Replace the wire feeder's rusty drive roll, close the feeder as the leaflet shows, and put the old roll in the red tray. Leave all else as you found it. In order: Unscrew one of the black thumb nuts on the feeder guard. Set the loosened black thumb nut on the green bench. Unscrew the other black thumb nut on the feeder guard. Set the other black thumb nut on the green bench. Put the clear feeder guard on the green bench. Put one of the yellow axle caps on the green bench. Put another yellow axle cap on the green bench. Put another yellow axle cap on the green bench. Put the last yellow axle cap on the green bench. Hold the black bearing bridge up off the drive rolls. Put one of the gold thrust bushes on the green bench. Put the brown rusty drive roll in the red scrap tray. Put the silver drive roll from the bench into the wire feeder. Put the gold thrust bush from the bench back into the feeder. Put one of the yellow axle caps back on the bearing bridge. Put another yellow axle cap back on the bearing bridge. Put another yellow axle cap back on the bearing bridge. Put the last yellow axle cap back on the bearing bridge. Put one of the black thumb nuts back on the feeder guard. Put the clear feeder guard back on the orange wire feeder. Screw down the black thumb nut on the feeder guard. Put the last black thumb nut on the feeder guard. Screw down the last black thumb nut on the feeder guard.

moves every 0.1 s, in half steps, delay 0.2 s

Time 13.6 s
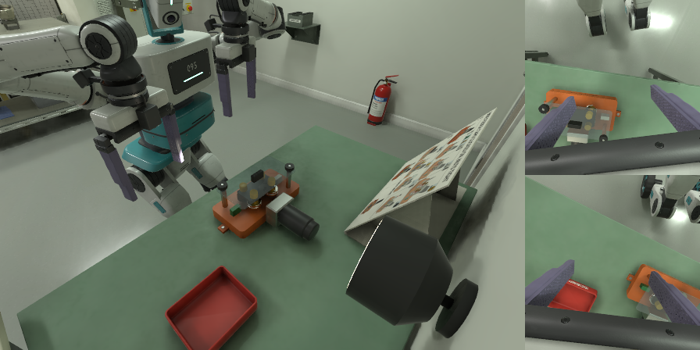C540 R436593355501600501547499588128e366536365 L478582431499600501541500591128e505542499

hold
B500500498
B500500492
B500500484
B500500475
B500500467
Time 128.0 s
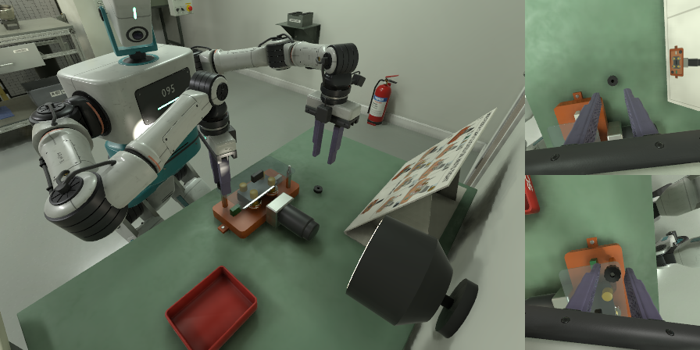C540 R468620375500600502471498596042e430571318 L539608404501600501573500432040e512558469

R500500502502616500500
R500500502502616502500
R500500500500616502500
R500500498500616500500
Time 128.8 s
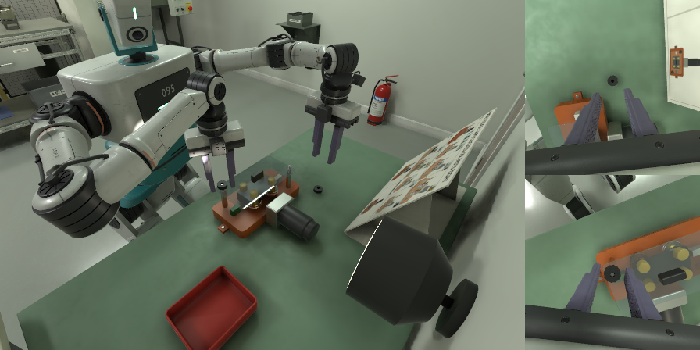C540 R466620382503600500600497507042e429568317 L539608404501600501573500432040e512558469

R500500502502616500500
R500500500502604500500
R500500498500562500500
hold
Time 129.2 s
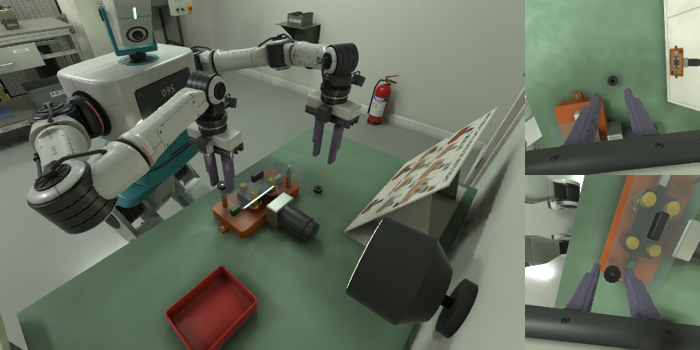C540 R469620384502600499569498427042e429565317 L539608404501600501573500432040e512558469

R500500500500502500500
hold
hold
R500500500500500500496
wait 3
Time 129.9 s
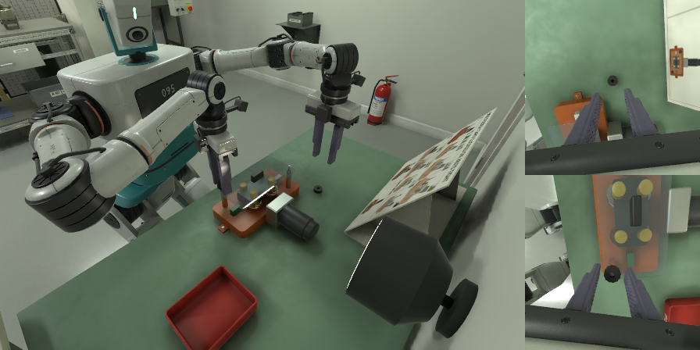C540 R470620384502600498554498416042e429565317 L539608404501600501573500432040e512558469

R500500500500500500496
hold
R500500500500500500496
hold
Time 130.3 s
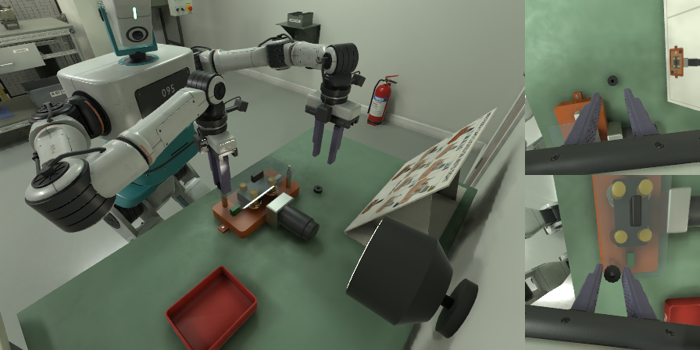C540 R470620384502600498555498416034e429565317 L539608404501600501573500432040e512558469

R500500500500500500496
hold
R500500500500500500496
hold
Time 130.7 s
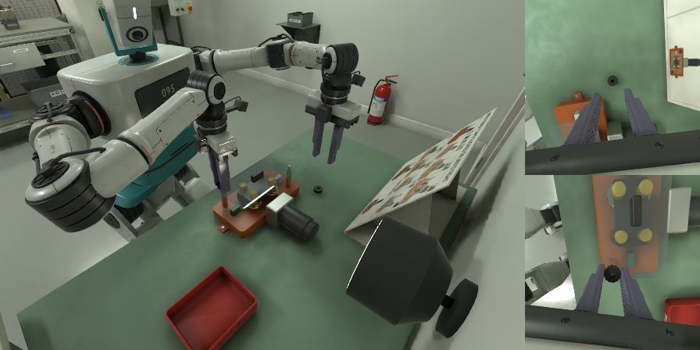C540 R470620384502600498555498416027e429565318 L539608404501600501573500432040e512558469

R500500500500500500496
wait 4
R500500500500488500500
R500500500500448500500
R500500500500410500500
R500500500500394500500
R500500500500392500500
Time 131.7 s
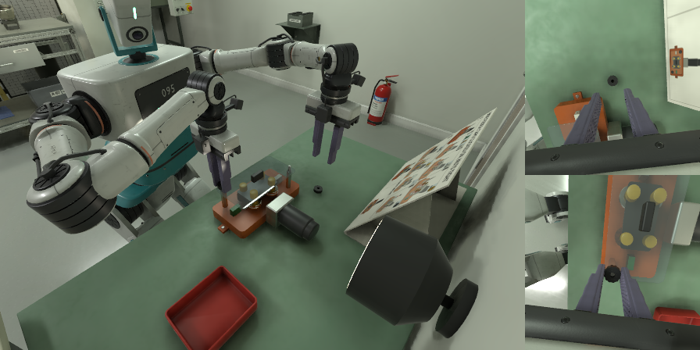C540 R468620383502600499581498442027e429567317 L539608404501600501573500432040e512558469

R500500500498392500500
R500500500498392498500
R500500500500390498500
R500500500500390500500
